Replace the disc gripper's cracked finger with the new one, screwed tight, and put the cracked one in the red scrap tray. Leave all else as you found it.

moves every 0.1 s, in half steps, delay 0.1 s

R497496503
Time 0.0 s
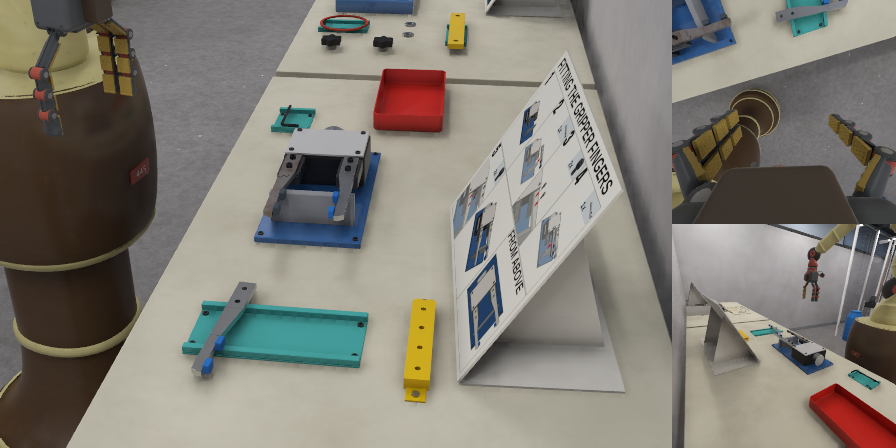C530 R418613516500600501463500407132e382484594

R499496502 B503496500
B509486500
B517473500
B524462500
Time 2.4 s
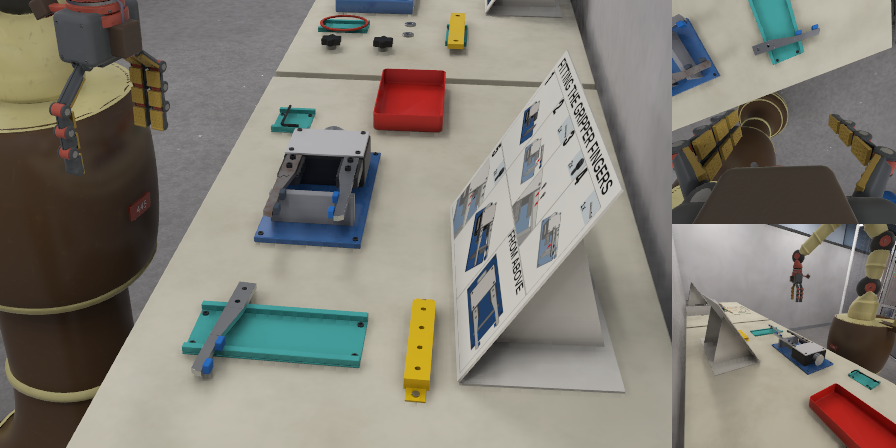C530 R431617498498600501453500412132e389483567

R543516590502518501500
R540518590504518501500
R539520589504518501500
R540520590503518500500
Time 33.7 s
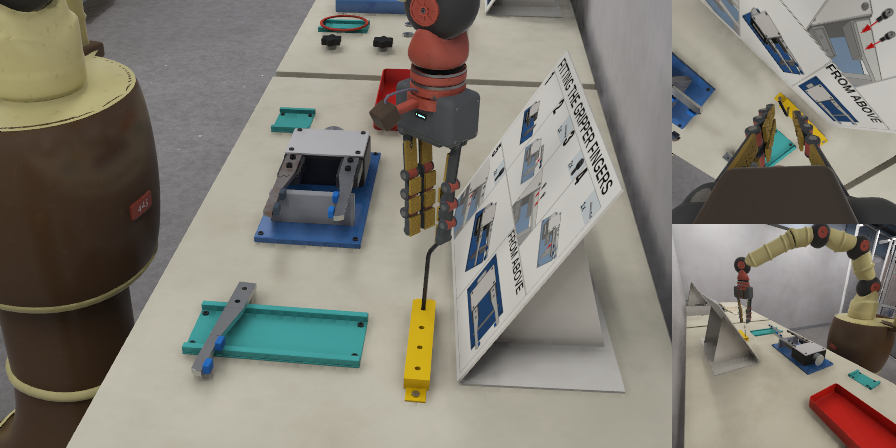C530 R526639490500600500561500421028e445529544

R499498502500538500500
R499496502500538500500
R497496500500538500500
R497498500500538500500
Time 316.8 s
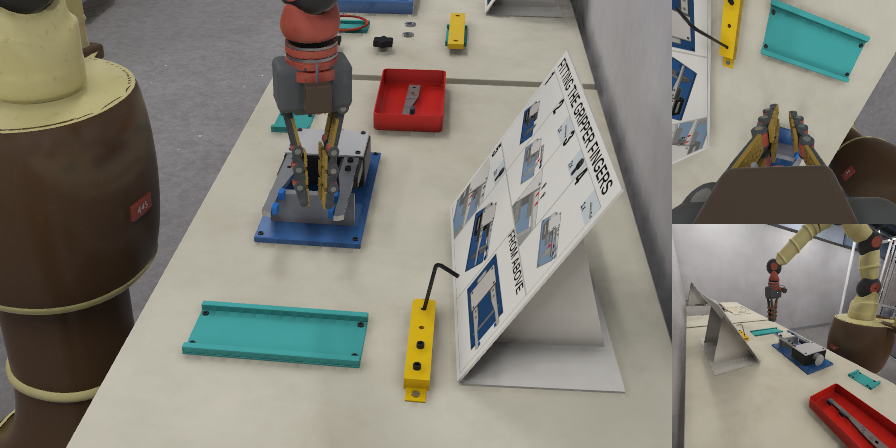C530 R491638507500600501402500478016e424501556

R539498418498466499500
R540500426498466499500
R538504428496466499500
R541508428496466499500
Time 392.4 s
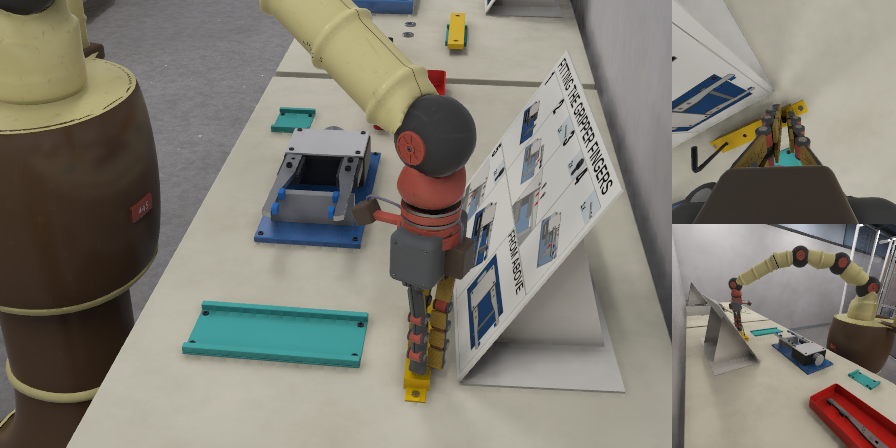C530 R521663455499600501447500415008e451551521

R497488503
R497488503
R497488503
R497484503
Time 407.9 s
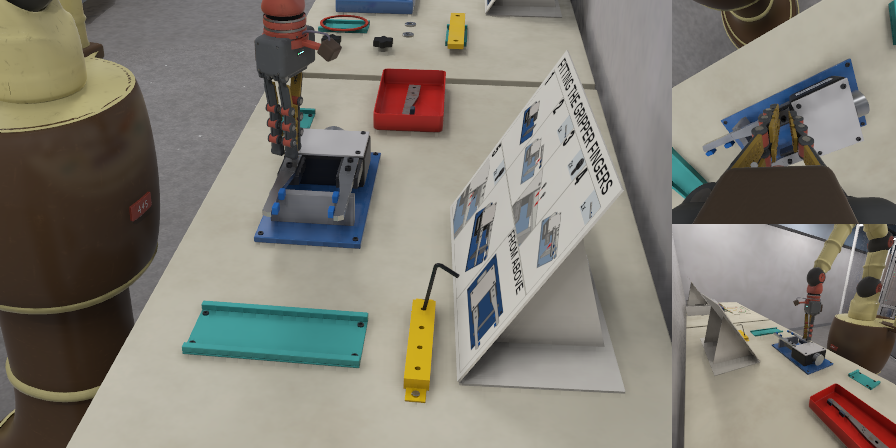C530 R478649571500600499553501585015e418495583

R497502497
R497500497
hold
hold
hold
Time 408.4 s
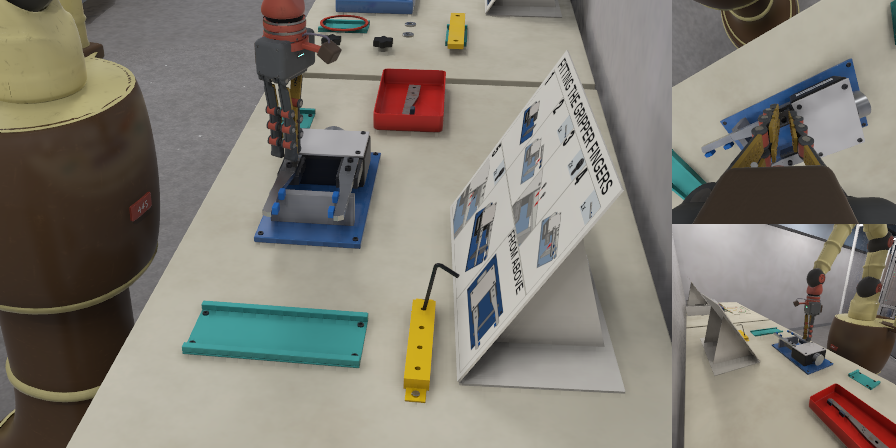C530 R478650571500600499553501585015e419495583

hold
hold
hold
R497498497500500500492
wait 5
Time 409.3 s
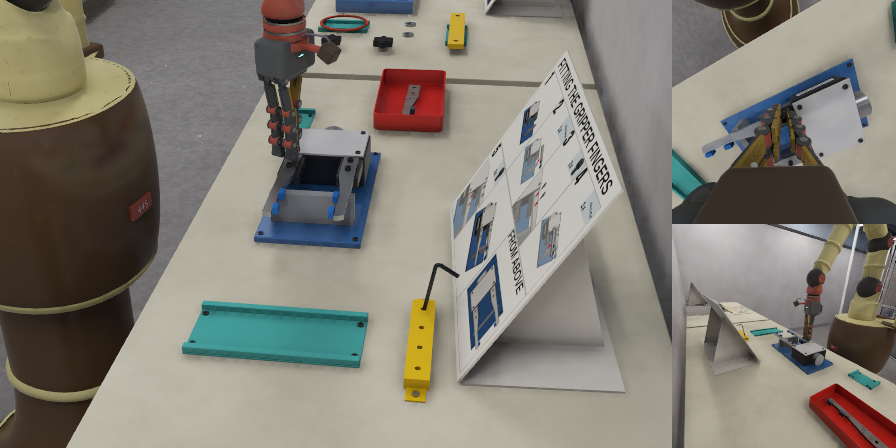C530 R478650571500600499553501585009e419495583

hold
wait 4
R498496499500508500500
R497496500500518500500
R499498502500530500500
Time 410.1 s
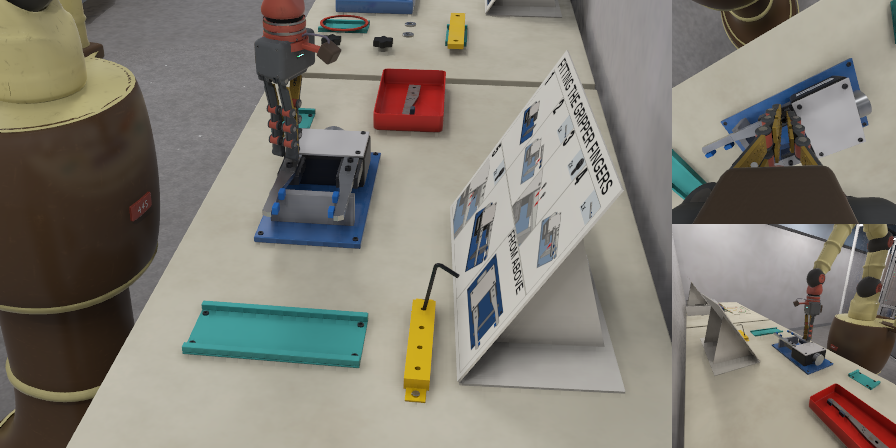C530 R478650571500600499555501584008e419495583

R500498500500540500500
R500498500500550500500
R500498500500556500500
R500498500500558500500
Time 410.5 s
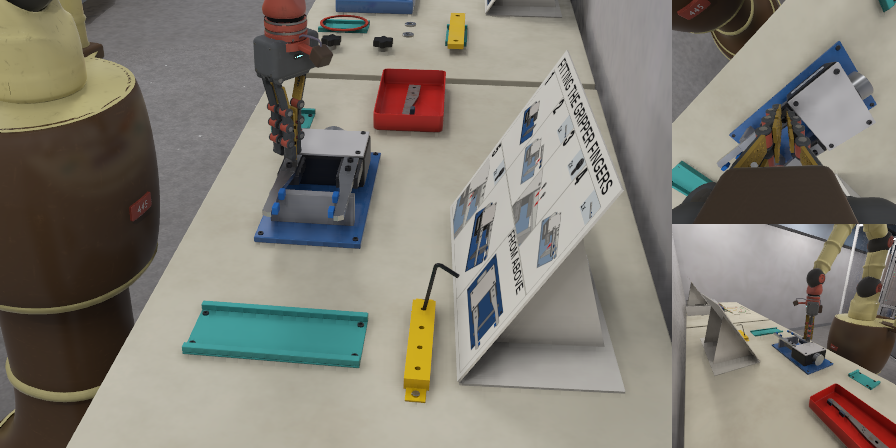C530 R479650571499600499576501565008e419495583

R500498500498560499500
R500498500498560499500
R501500498501560498500
R501500498501560498500
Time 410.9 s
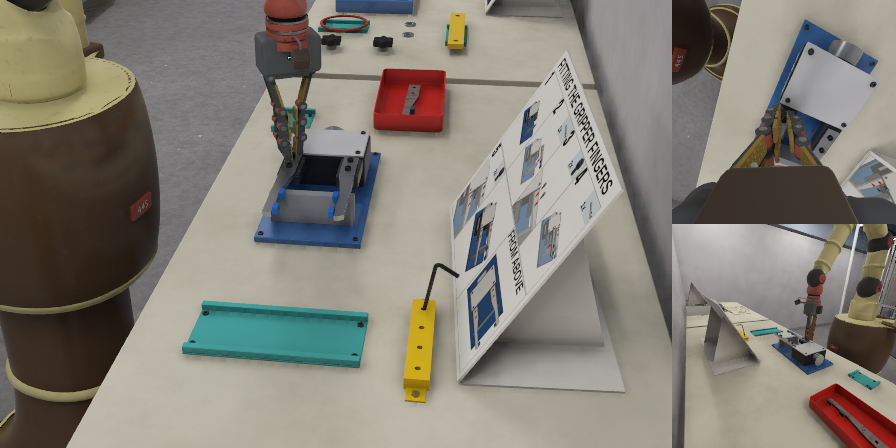C530 R479650571499600499597501526008e419495583

R500500497500560500500
R500500497500560500500
R500500497500560500500
R500500497500560500500
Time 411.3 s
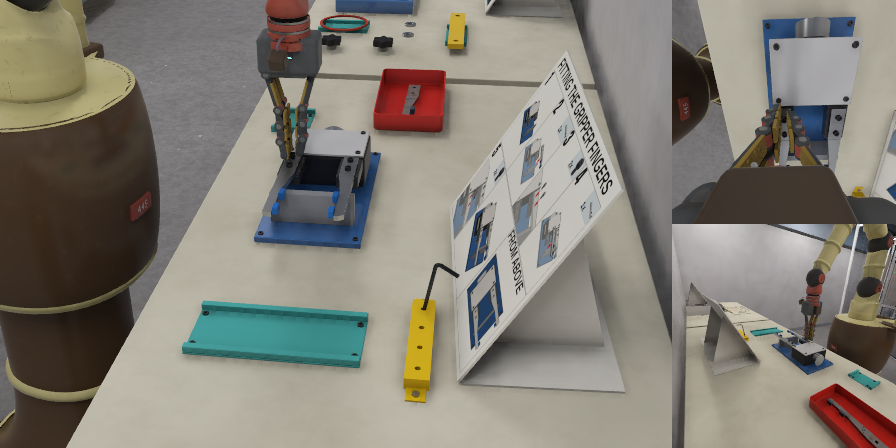C530 R480650571499600500598501481008e420496583

R500500497500560500500
R501500496500560500500
R501500496500560500500
R501500496500560500500
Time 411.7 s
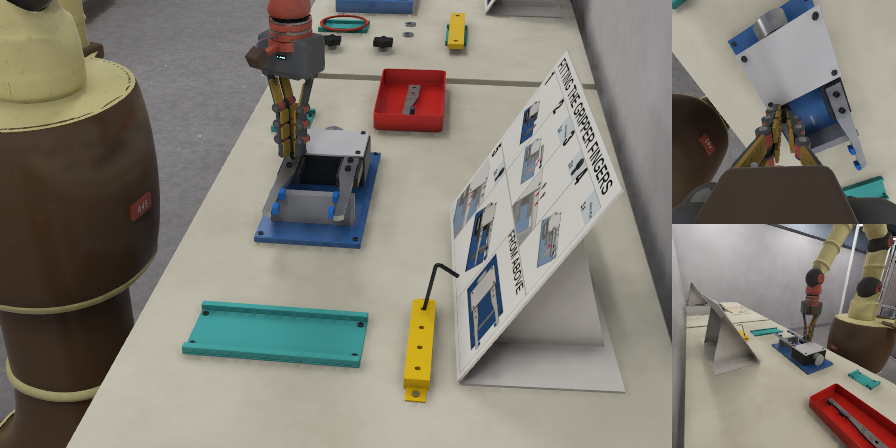C530 R480650571499600500580501440008e420496583

R500500497498560499500
R500500497498560499500
R498500496500560500500
R498500496501560498500
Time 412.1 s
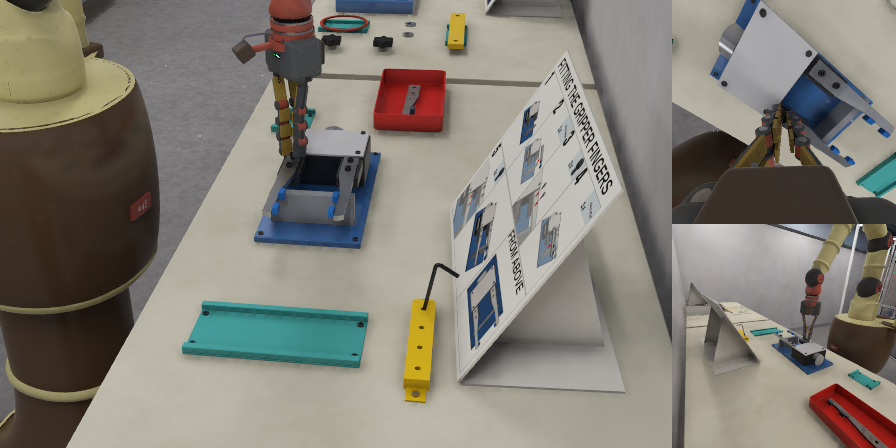C530 R481650570499600500546500411008e421496582

R498500496500560500500
R498500496500560500500
R497500495500558500500
R497500495498560499500
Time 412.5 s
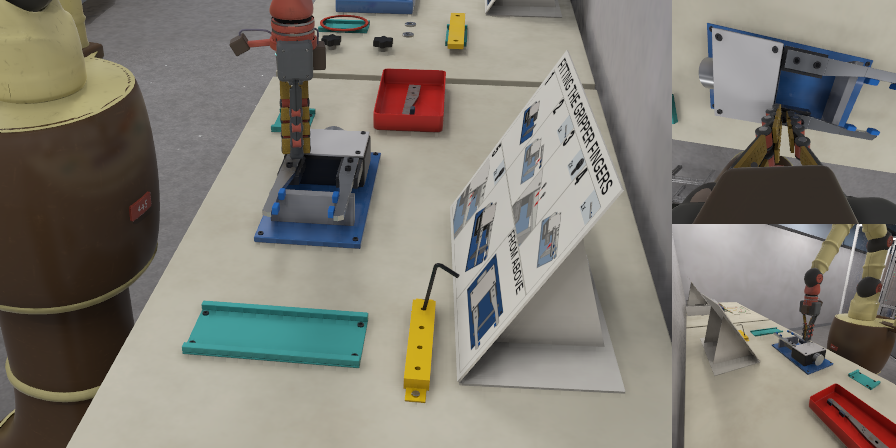C530 R481650570499600500503500400008e421496582

R495498496498560499500
R495498496501560498500
R495498496501560498500
R495498496500560500500
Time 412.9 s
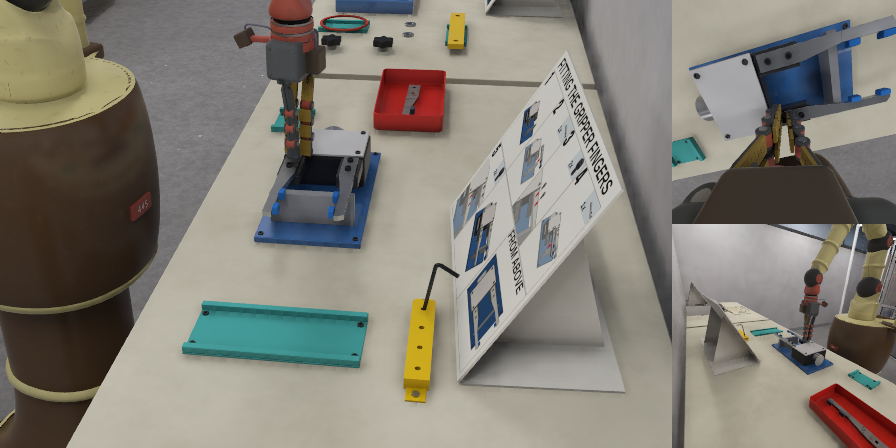C530 R481650569500600501459500409008e421496582

R495498496500560500500
R495498496500560500500
R494498498498558499500
R494498498498552499500
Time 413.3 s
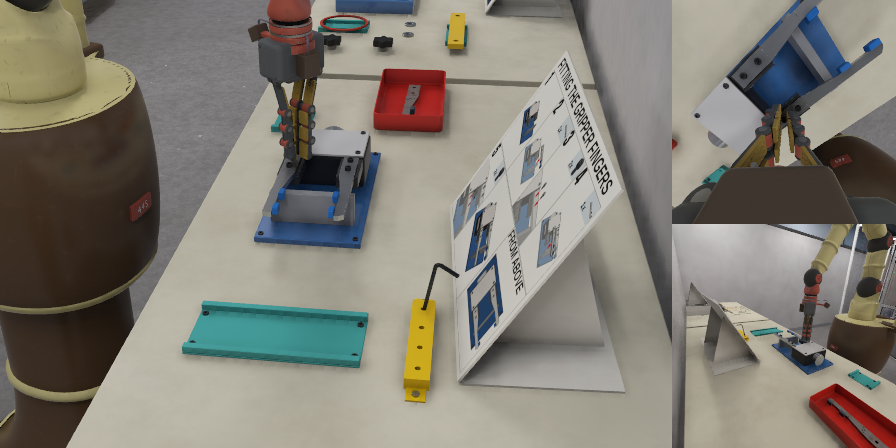C530 R480650569500600501423500436008e421496581

R494498498500544500500
R496498499500534500500
R496498499500524500500
R496498499500512500500
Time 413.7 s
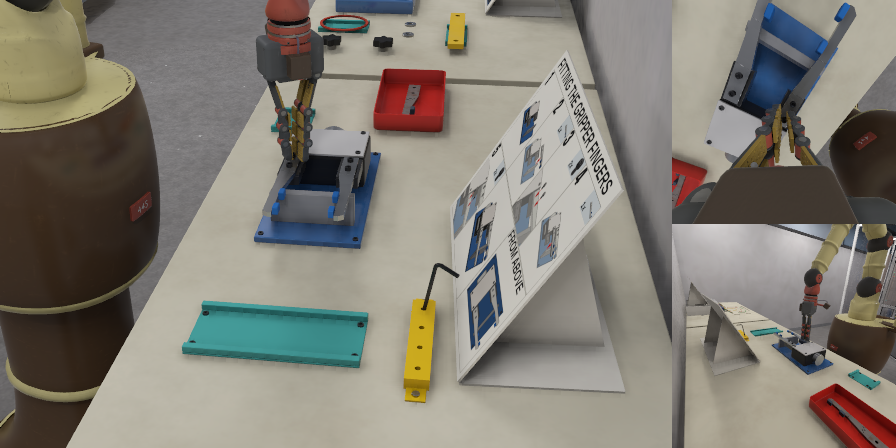C530 R480650568500600500406500465008e420496582

hold
hold
hold
hold
hold
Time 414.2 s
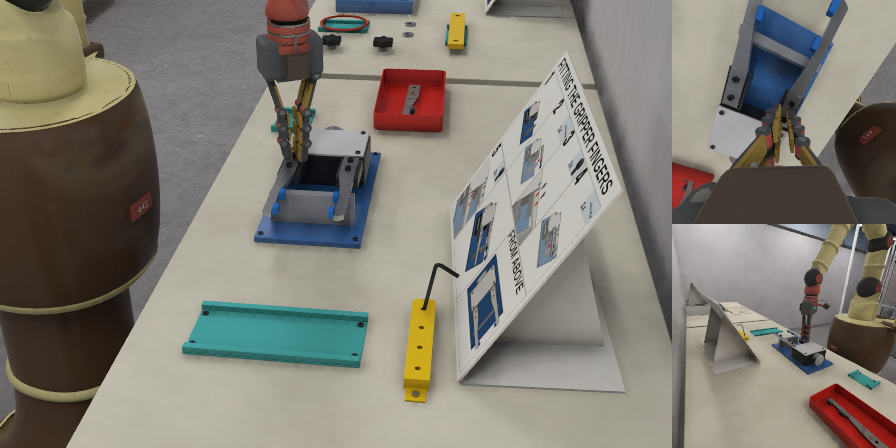C530 R480650568500600500405500470008e420496582

hold
hold
R496496499
hold
hold
R496494499
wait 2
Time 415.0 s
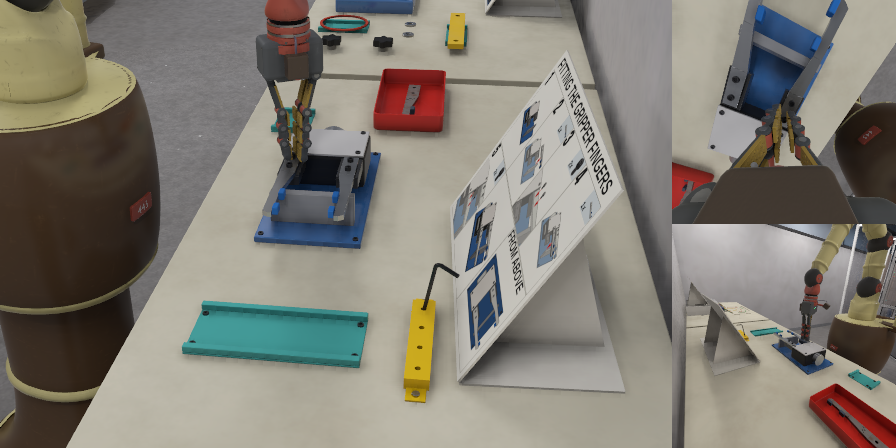C530 R480650568500600500405500470008e420496582

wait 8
R498494499502500501506
hold
R498492499500500500500
R498494499500498500500
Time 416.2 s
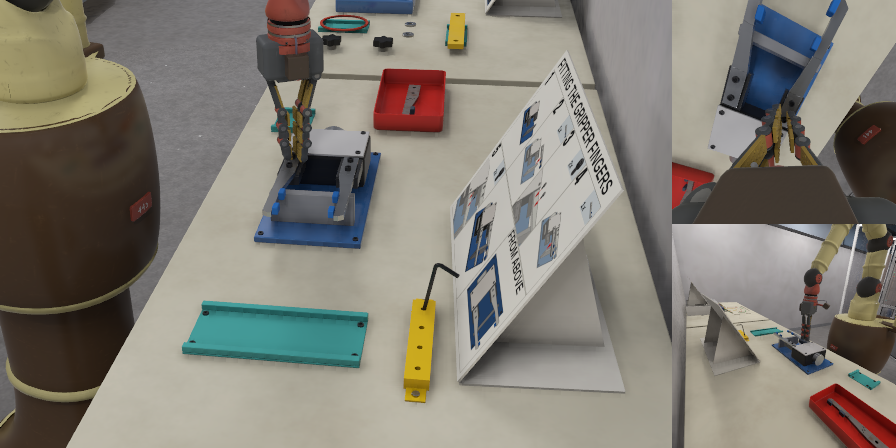C530 R480650568500600501405500470008e420496581

R500494500500486500500
R500496500500472500500
R500498500500454500500
R501498498500440500500
